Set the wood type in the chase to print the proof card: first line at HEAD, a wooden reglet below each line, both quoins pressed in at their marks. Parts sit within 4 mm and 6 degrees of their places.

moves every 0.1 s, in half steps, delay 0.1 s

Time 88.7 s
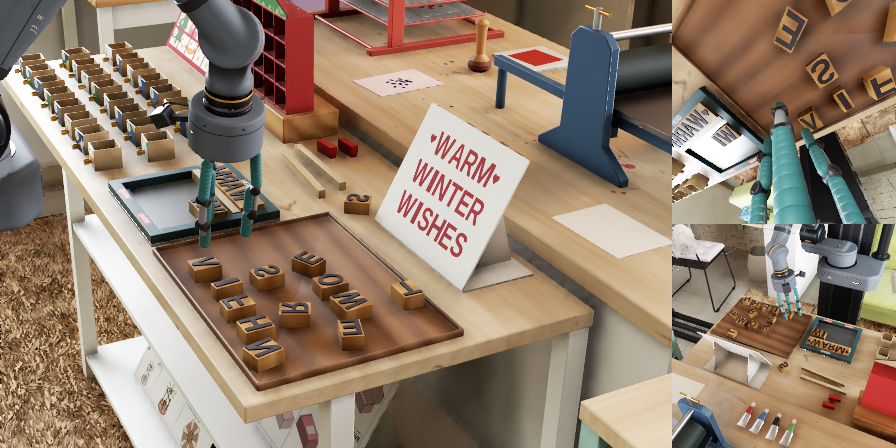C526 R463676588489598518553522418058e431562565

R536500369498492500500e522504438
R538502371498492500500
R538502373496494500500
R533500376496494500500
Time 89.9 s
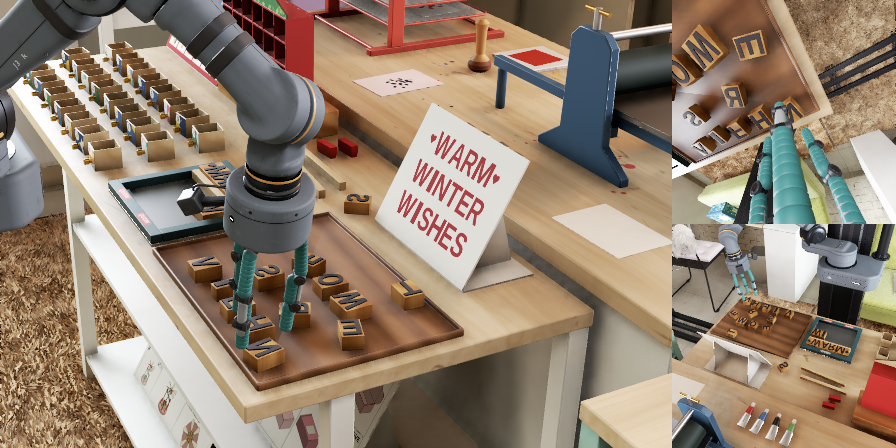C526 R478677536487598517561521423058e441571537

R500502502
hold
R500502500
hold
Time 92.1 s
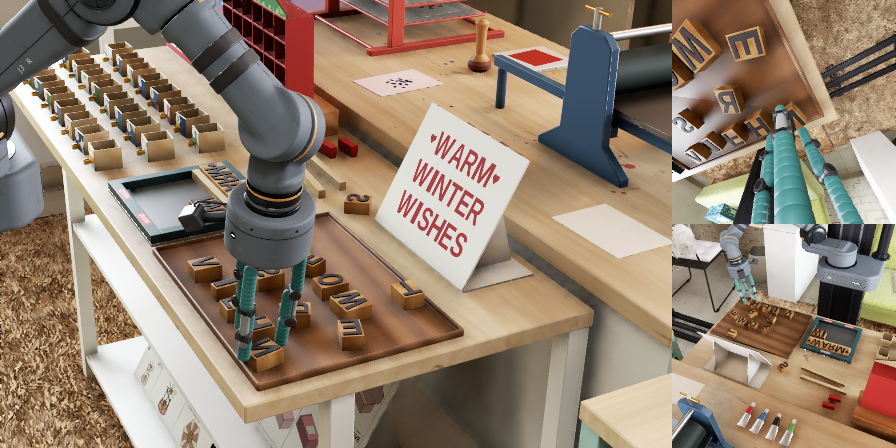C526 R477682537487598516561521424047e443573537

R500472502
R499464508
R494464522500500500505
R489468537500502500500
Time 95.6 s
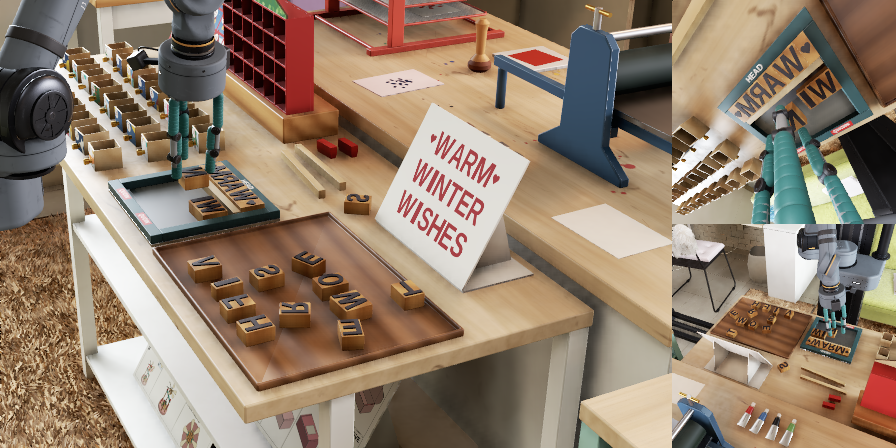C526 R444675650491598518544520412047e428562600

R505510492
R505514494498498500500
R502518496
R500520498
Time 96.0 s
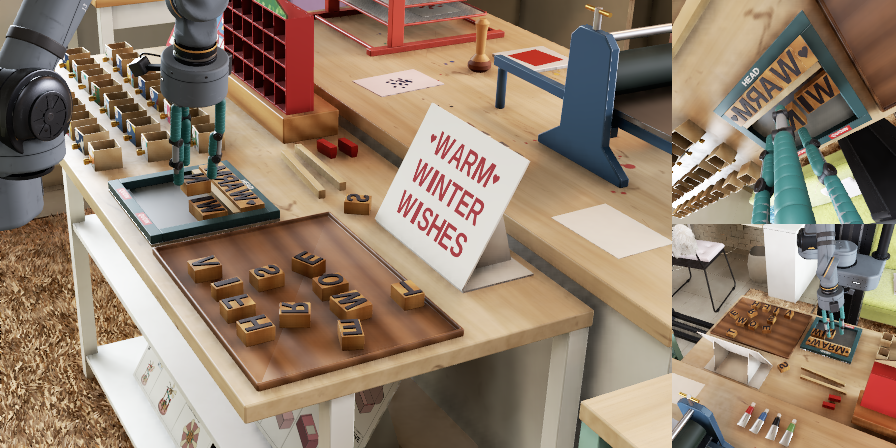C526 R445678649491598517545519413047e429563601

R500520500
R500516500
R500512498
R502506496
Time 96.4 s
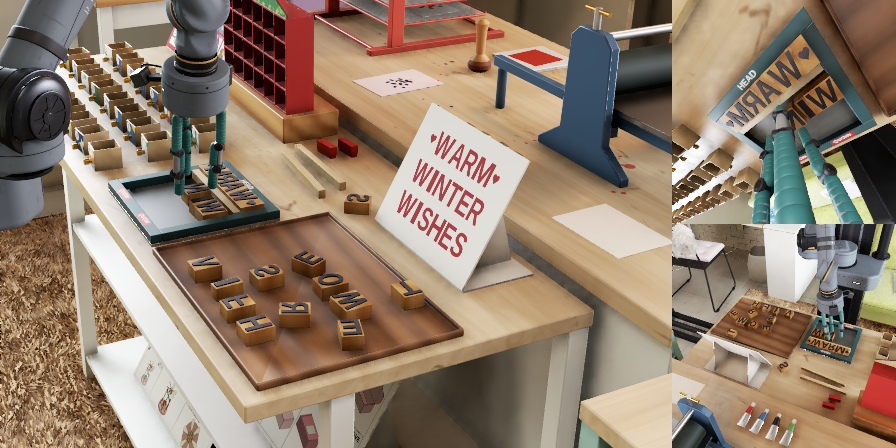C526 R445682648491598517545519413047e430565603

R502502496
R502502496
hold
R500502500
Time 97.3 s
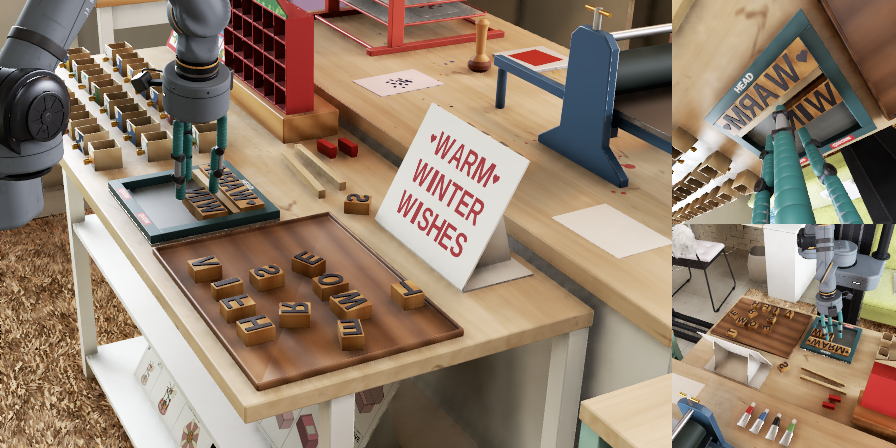C526 R445682648491598517545519413047e431565603

R500500500500500498506
R500500500500500500500
hold
R500498500
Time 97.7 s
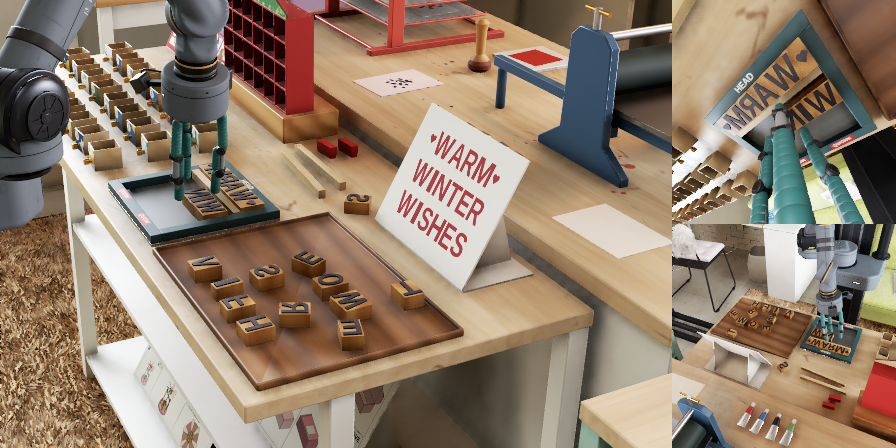C526 R445682648491598517545519413053e431565603

R502492498500502500500
R507486495500504500505
R517480485500508500500
R528476474500516500500e497492468
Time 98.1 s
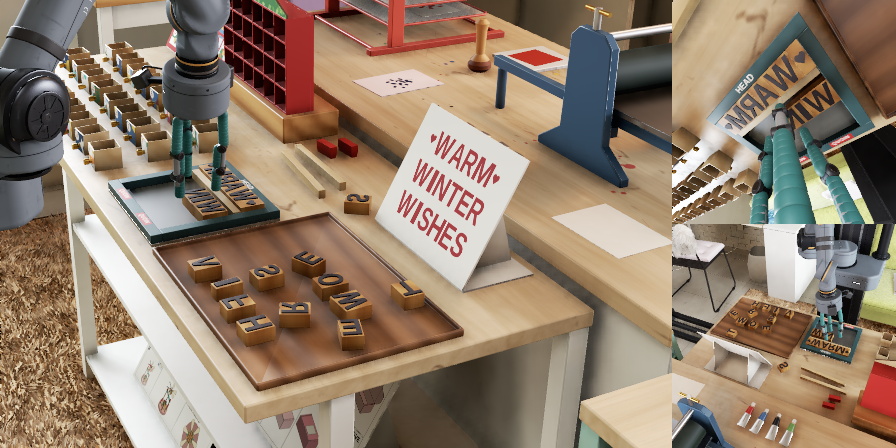C526 R446680647492598517543519412055e430564600

R548480458500526500500
R563486441500534500500
R581494427500544502500
R594500418500550500500
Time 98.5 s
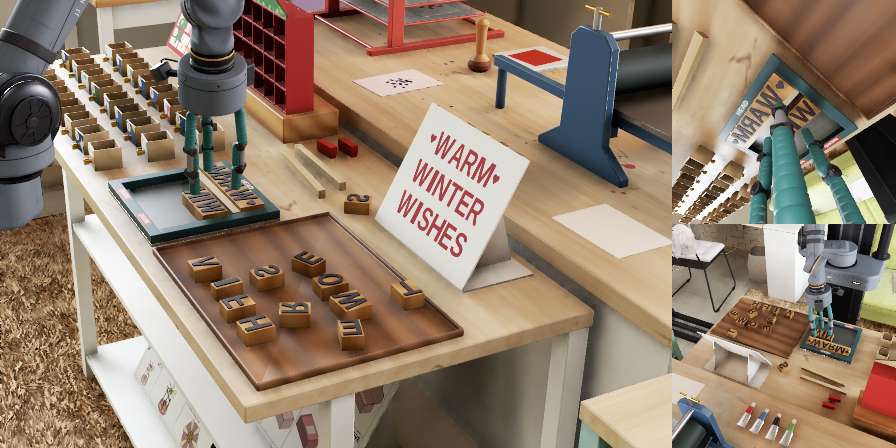C526 R461676634496598519518519404058e433563591

R598502412500552500500
R600500411500554500500
R601500409500556498500
R603500409500556498500
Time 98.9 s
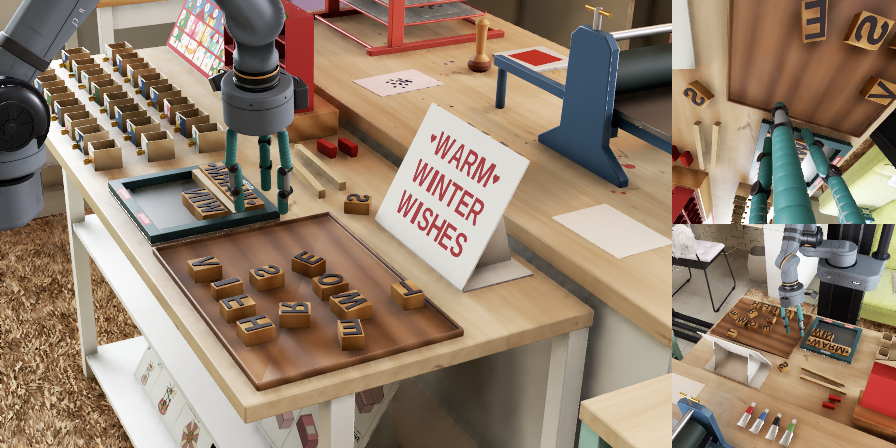C526 R480676617502598520482520404058e441564580

R601500409500556498500e534522457
R603500409498556498500
R601500409498554498500
R600500411498554498500
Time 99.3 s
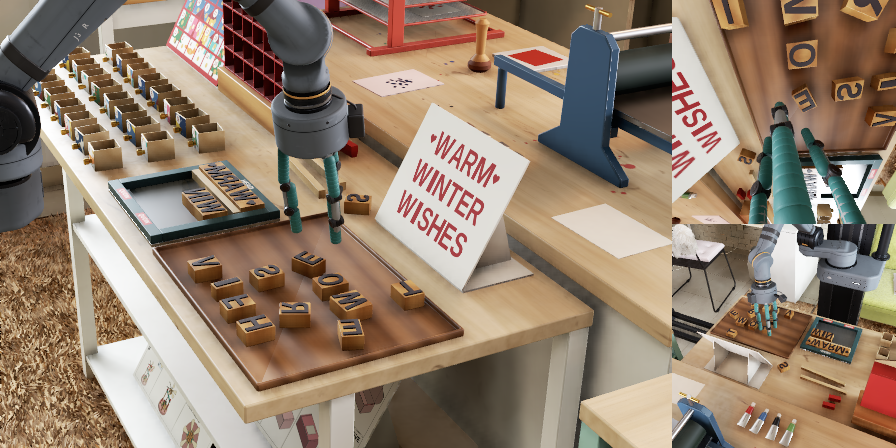C526 R505676595511598517440520423058e450569571

R596502416498552498500
R587500424500546496500
R572500438500538496500
R554500453498530498500
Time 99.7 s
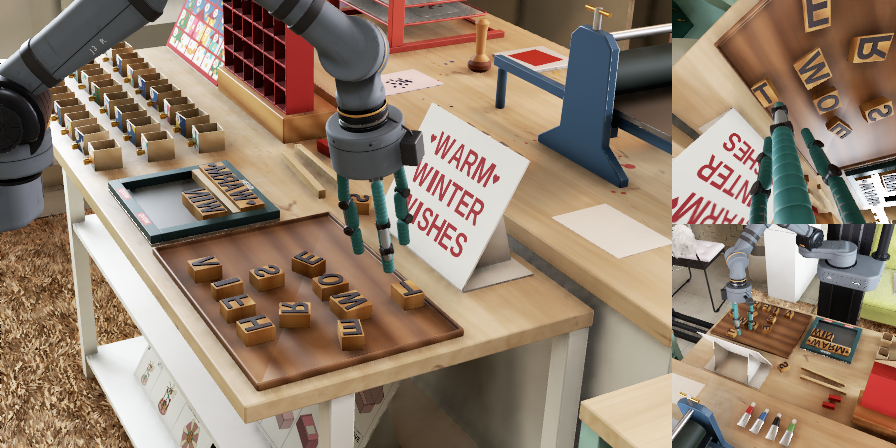C526 R522676579516598513419520446058e460575565

R537502471498520498500
R522504484498510498500
R509504493498504498500
R502504500
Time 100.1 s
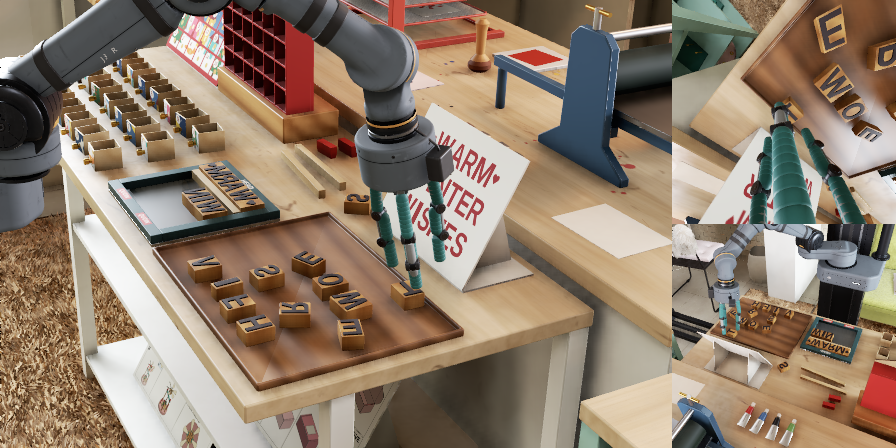C526 R529677573518598510412520457058e463578564

hold
R502502502
hold
hold
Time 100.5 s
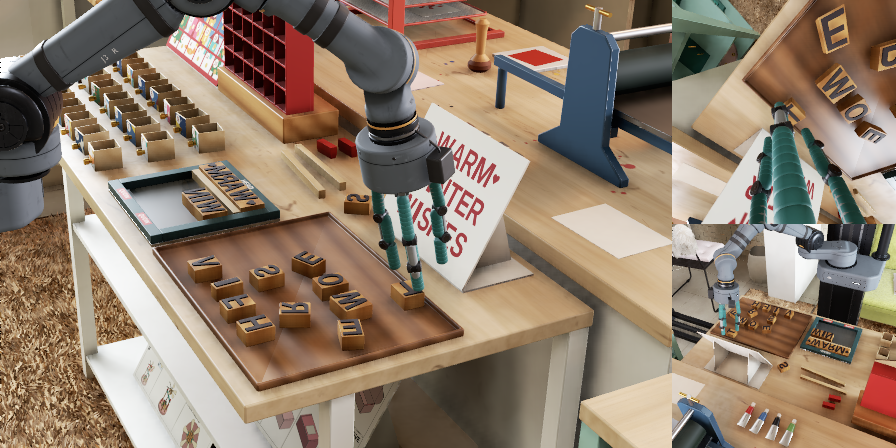C526 R529678573518598509412521457058e463578564

hold
R498502500
R498506502
R498512502
R500516500
R500518500
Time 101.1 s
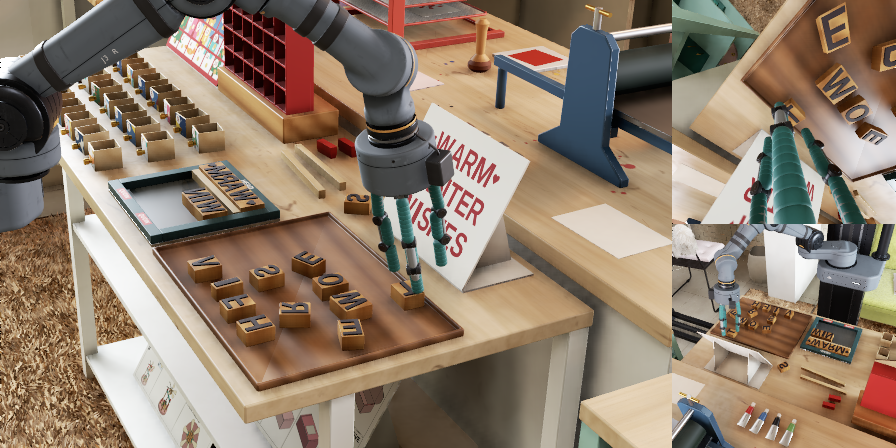C526 R528680573518598509412520457058e463579564

R500516500
R500512500
R500508500500500500487
hold
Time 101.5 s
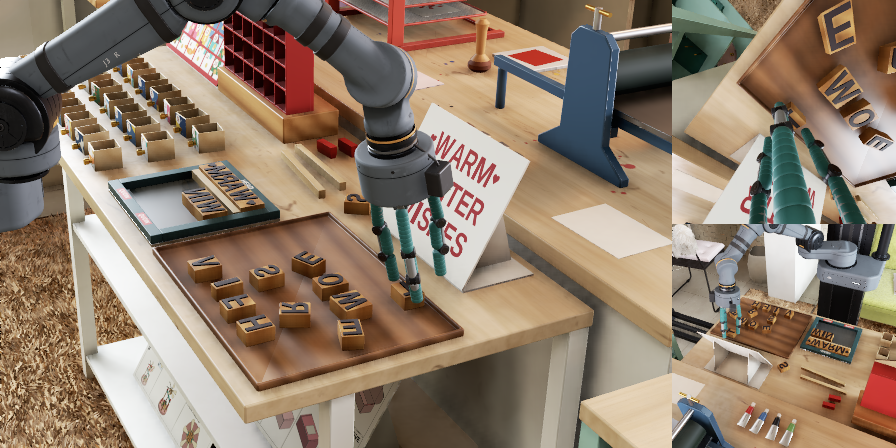C526 R528683574518598509412520457058e464580564

R500500500
hold
hold
hold
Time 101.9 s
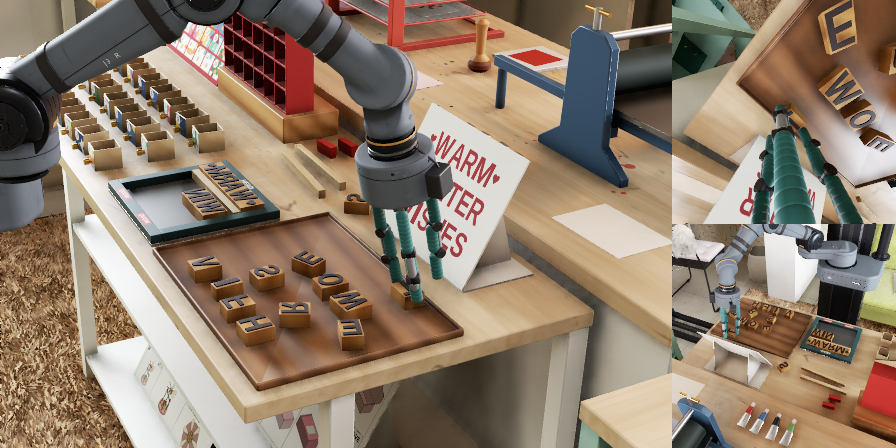C526 R529683574518598509412520457047e464580564

R500498500500500500495
R500492500
R500484500
R498472502e486492497
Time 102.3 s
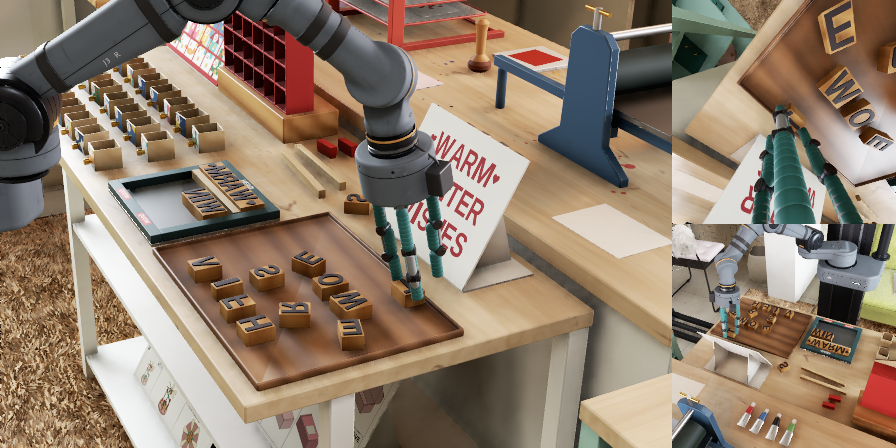C526 R529680574518598509412521457047e464579564

R493464505500498500505e482484498
R485462515500492500500
R473468528500484500500
R458480542500478500500
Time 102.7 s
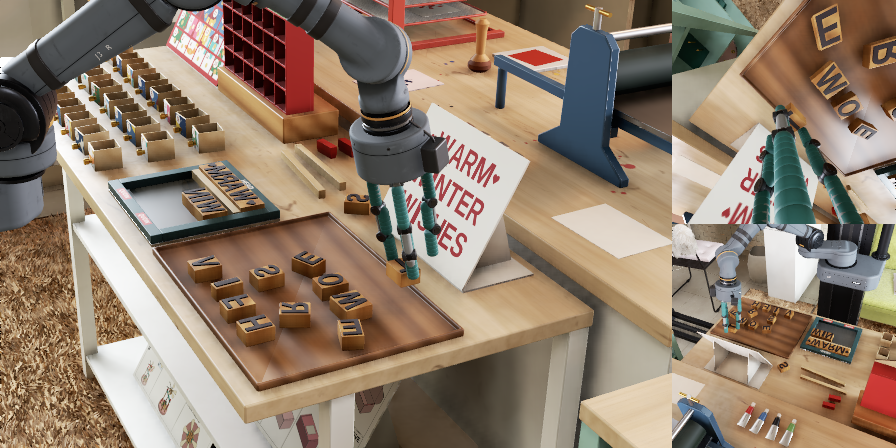C526 R524673578518598511416521449047e459575565

R443492555500470502500
R427498570500462502500
R416500581500456502500
R410500586500452502500
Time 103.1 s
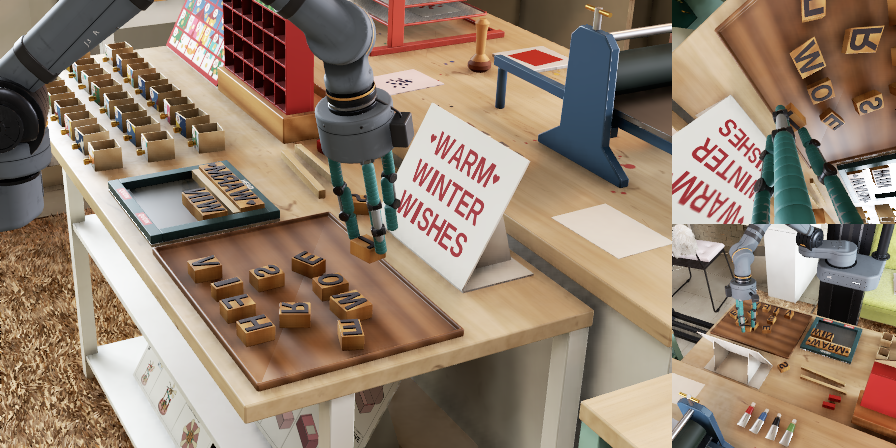C526 R510672591515598514432521430047e450568570

R405500592502450502500
R405500592502450502500e459486530
R403500594502450502500
R401500592502450504500
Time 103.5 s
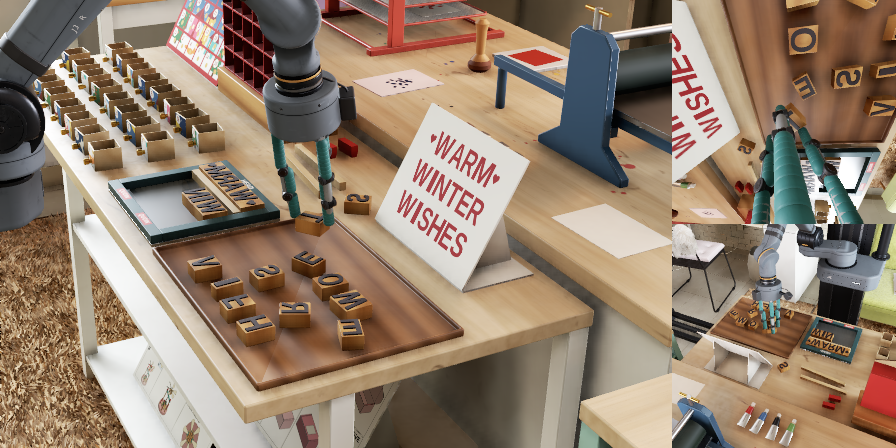C526 R486672614508598519467521408047e441564577

R403500594500448504500
R403500594500448502500
R403500594500448502500
R403500592500450502500
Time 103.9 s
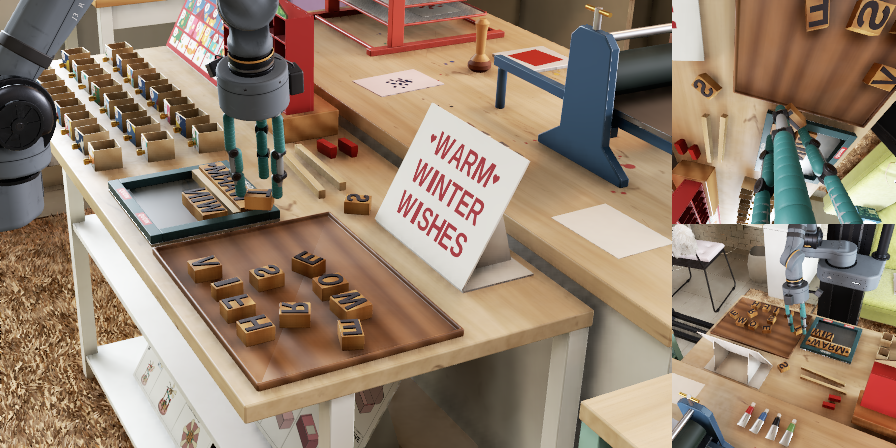C526 R465672634499598520505520402047e434561588

R408500590502452502500
R414500583502456502500
R423500569500460502500
R441500555500468502500e485510535
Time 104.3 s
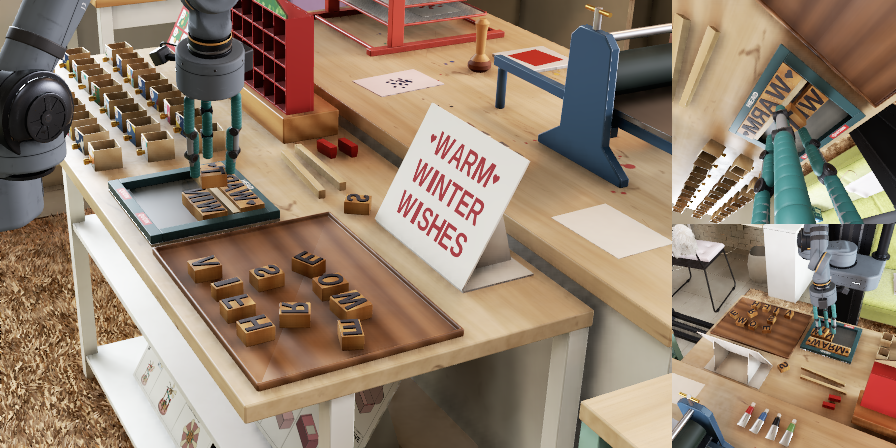C526 R449672649493598518533520408047e429560599

R456502542502478502500
R472506526502486502500
R485510515502492500500
R493510507500496500500
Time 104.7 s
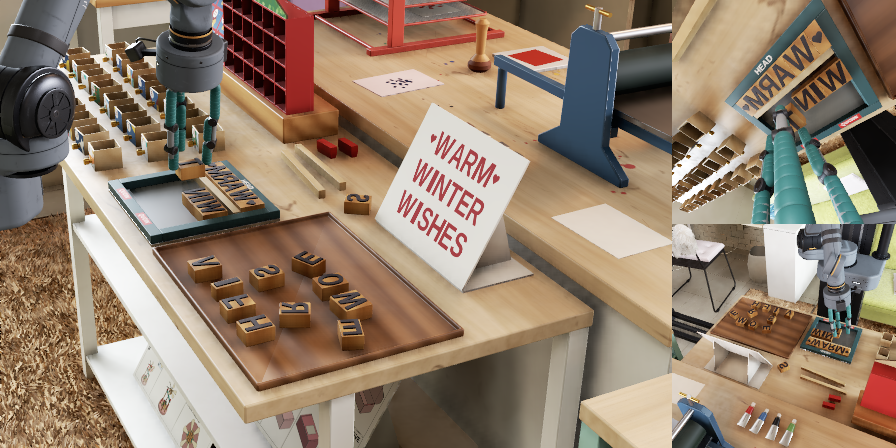C526 R442674655490598518544520413047e428562603

R498508502
R502506500
hold
R500500500
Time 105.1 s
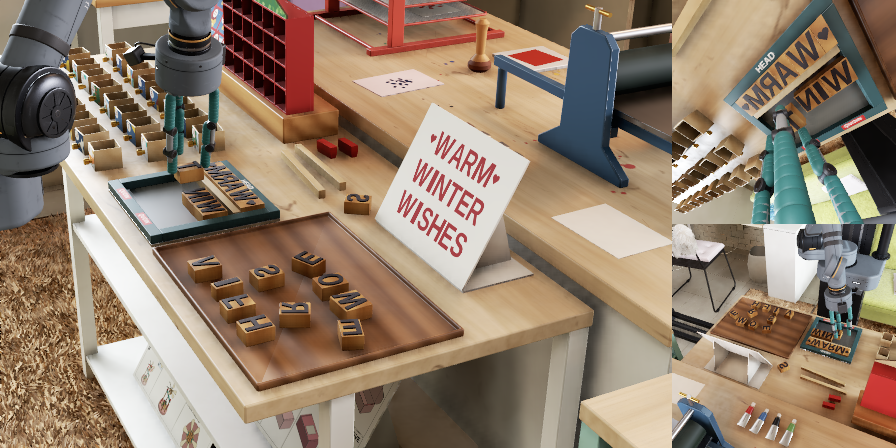C526 R442675656490598517545520413047e428563604

hold
hold
hold
R500504498502500500500
R500508496504500500500
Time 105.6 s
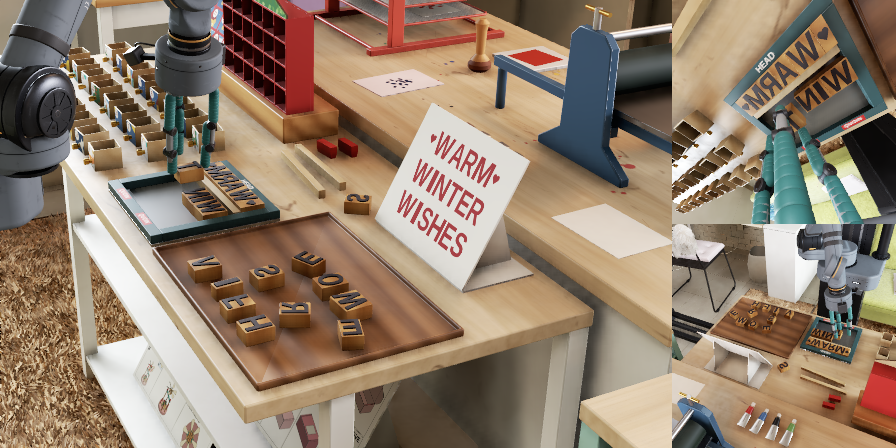C526 R442675656490598518545521413047e428563604

R500514496
R500520498
R500522500
R500522500
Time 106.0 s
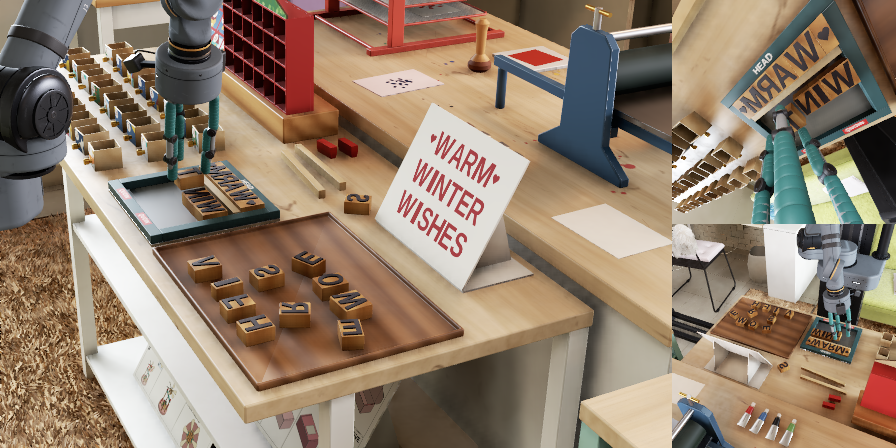C526 R442679655490598519545522413047e429565605

R500516500
R502510498
R502504496
R502502496
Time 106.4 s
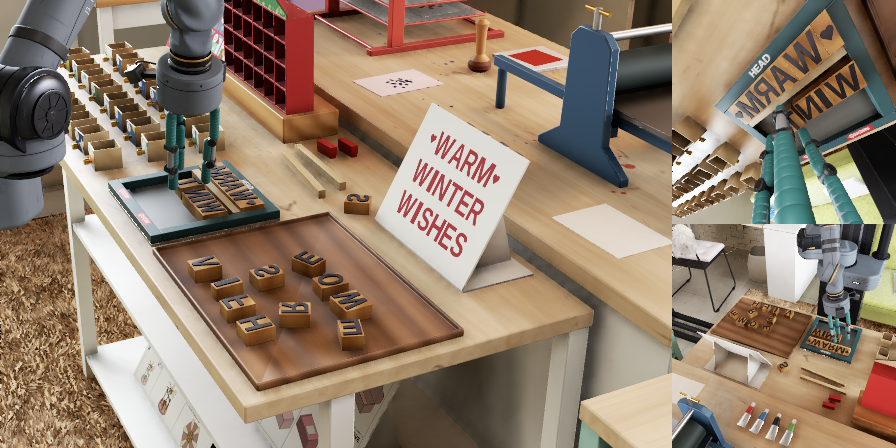C526 R442682655490598519545522413047e429566606

R500502496
R500502498
R500502500
hold
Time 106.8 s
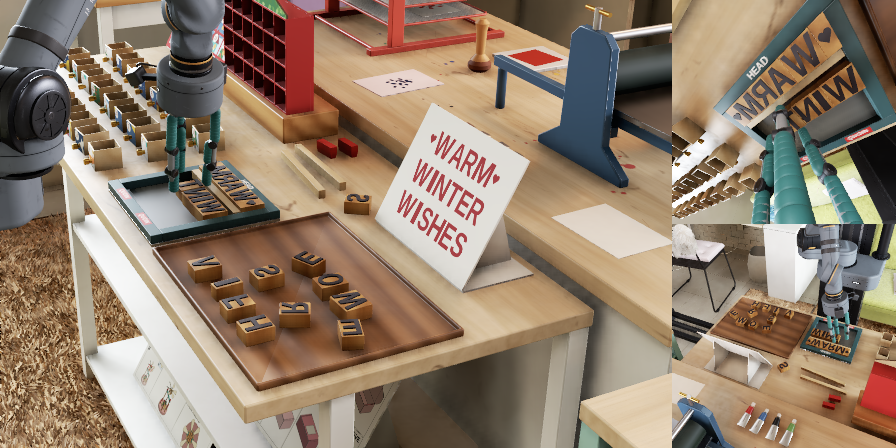C526 R442682654490598519545522413047e430566606

hold
hold
R500500500500500502514
R500500500500500502506
R500500500500500500500
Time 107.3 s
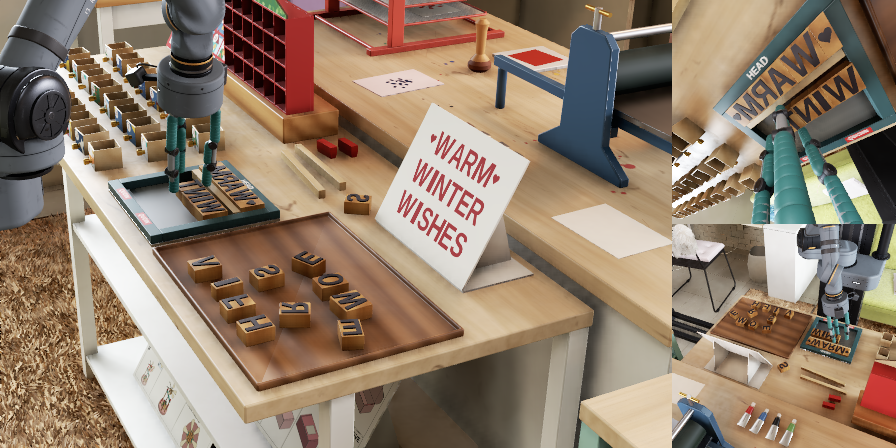C526 R442682654489598519545522413048e430567606

hold
R500496500
R500490500
R502484496500502500500
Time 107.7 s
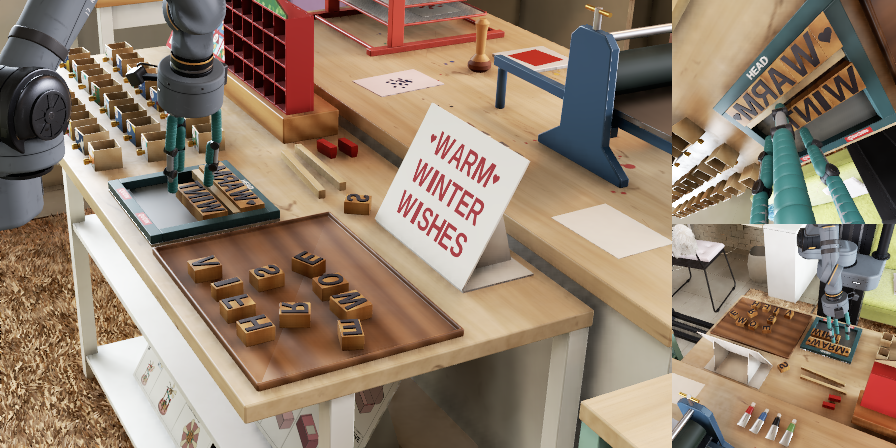C526 R442682654489598519545522413053e430566605

R507478491500504500500
R520478478500512500505
R536482459500524500500
R554490439500534500500
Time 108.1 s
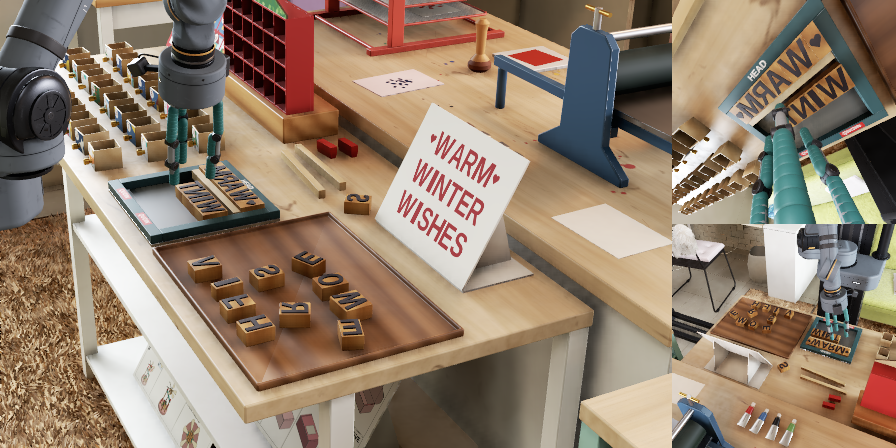C526 R445677651491598520539522410055e429563600

R569496420500542500500
R580500409498550500500
R583500405498552500500
R583500405498554500500
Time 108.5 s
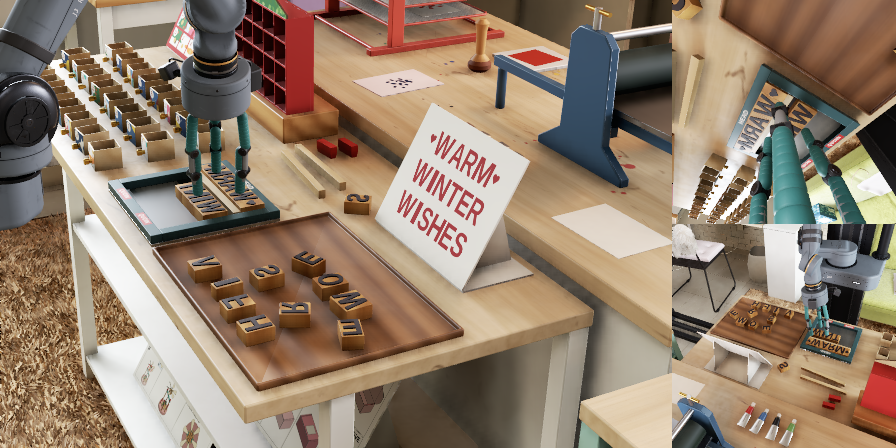C526 R461676633498598522506522403058e433562587

R585500403498554498500
R585500403498552498500e517506449
R583502403498552500500e518510451
R578500409498550500500
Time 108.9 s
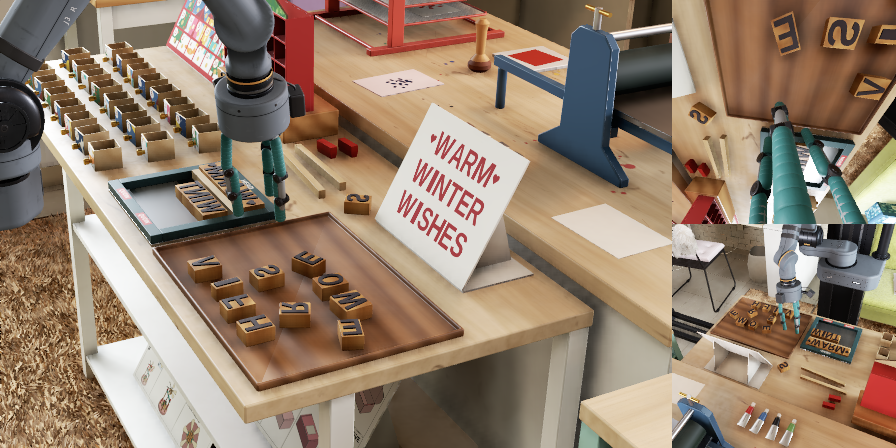C526 R479676612506598520467521408058e438563576

R569500420498544498500
R552502440498532498500
R534504461498522498500
R518506480498512498500
